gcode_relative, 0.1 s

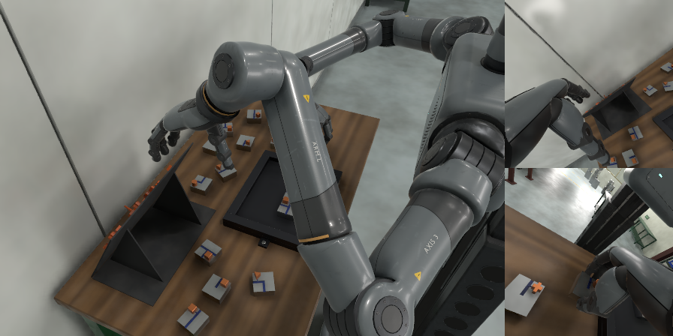R 408 -136 66, 0 0 -100, -98 21 0, 41, tips 16 17 124, 26 74 125, 6 75 124, -13 42 58. L 493 352 375, 0 0 -100, -100 0 0, 96, tips 17 13 122, 29 -106 123, 6 -107 125, -18 -107 121. Base. Camera 194 770 836, 30 -65 -70, -91 -41 -1

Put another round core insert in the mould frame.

T1 G91 G1 X-6.7 Y23.3 Z7.5 A-0.1 B0.0 C-6.2 S26.2
